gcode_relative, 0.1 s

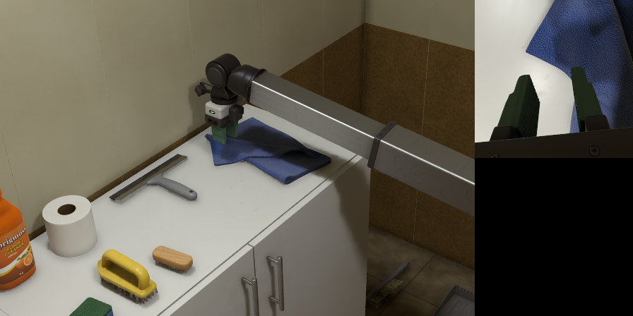R 819 -723 82, 5 4 -100, -69 -72 -6, 34. Camera 861 1042 1165, -3 -84 -55, -100 8 -6

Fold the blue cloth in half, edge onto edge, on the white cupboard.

G91 G1 X8.0 Y-0.9 Z-7.7 A-0.4 B0.7 C0.7 S34.3
